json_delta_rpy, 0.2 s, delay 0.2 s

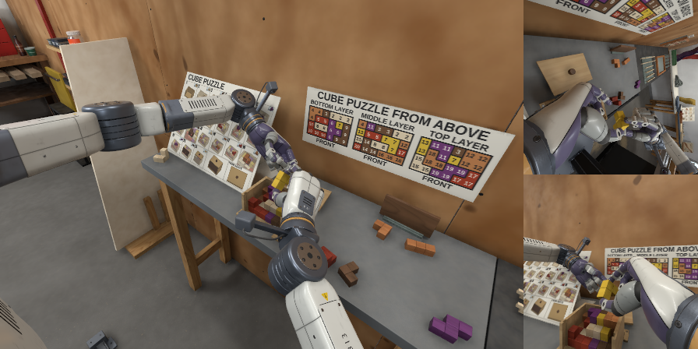R 580 39 162, 49 75 -45, 72 -7 69, 22, tips 15 21 125, 15 71 126, 7 44 66, -10 41 58, -22 41 53. L 631 76 166, -67 -74 -10, -60 45 66, 35, tips 15 -12 125, 15 -82 126, 6 -44 74, -10 -40 66, -21 -39 59. Camera 198 -224 516, 62 53 -59, 65 -76 0

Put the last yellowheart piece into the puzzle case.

{"right": {"grip": 0.07}, "left": {"position": {"x": -10.0, "y": -10.6, "z": -0.9}, "rotation": {"roll": 0.6, "pitch": -0.5, "yaw": 0.3}, "grip": 0.28, "thumb": {"thumb_x": 0.0, "thumb_y": -5.9, "thumb_z": 0.0}, "index": {"index_x": 0.0, "index_y": 5.0, "index_z": 0.0}}}
